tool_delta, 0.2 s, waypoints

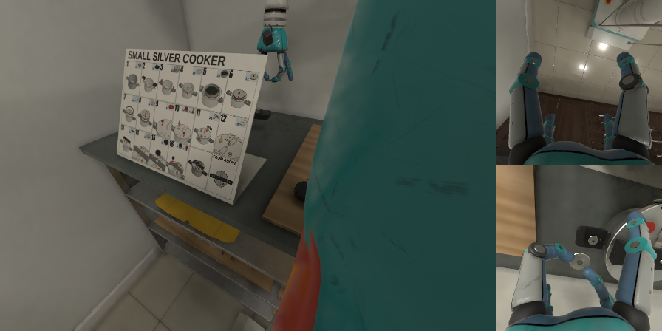R 67 109 563, 0 100 0, -49 0 87, 23, tips 0 -19 111, 83 0 118, 0 17 111, -83 0 119. L -344 143 -231, 0 100 0, 87 0 50, 126, tips 0 73 123, 73 0 123, 0 -73 123, -73 0 123. Base. Head -60 38. Camera 292, 0 62 79, 100 0 0

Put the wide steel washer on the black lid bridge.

R500500500500500499486t500502499i500500500m500496498r500500500 L500500500 B512500500 E501500
